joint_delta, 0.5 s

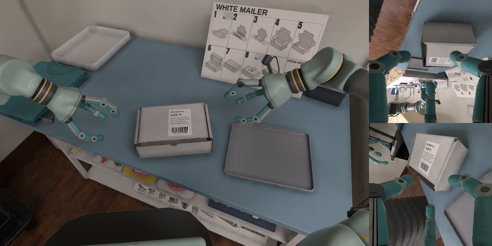R joints 99 69 -104 94 -54 68 -90, 503 -275 1039, 17 80 -57, -15 -55 -82, 66, tips 0 -41 147, 36 21 147, -35 20 146. L joints 77 46 -64 109 -103 88 69, 479 102 1037, 5 -62 -79, 84 45 -30, 72, tips 0 44 147, 38 -22 147, -38 -22 147. Torso joints 363. Base. Camera 41 -126 1511, 65 1 -76, -6 -100 -6

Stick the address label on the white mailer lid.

R500500500500500500501501t500499500i500500500m500500500 L501507501501505504492501t500500500i501500500m500500500 B500500500
